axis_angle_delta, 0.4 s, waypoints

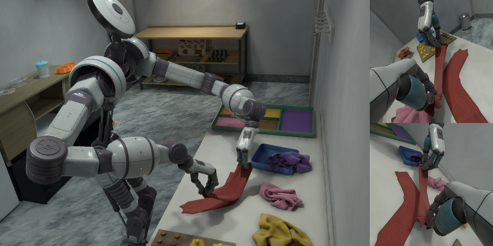R 505 -347 139, 0 0 -100, 90 44 0, 0, tips 23 55 150, 29 73 154, 6 67 152. L 660 -140 139, 0 0 -100, 17 99 0, 0, tips 20 -57 150, 29 -70 155, 6 -66 153. Base. Camera 716 -1452 1024, -21 87 -45, 98 20 -7

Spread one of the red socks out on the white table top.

right position: -0.8 0.8 -4.4; rotation: -0.29 -0.88 -0.38 0.1; thumb: 0.2 1.9 -0.9; index: 0.0 -2.0 -0.8; middle: 0.0 -0.3 -0.2
left position: -0.7 0.6 -4.3; rotation: -0.06 -1.00 0.02 0.1; thumb: 0.6 -2.1 -1.0; index: 0.0 2.1 -0.9; middle: 0.0 0.6 -0.3
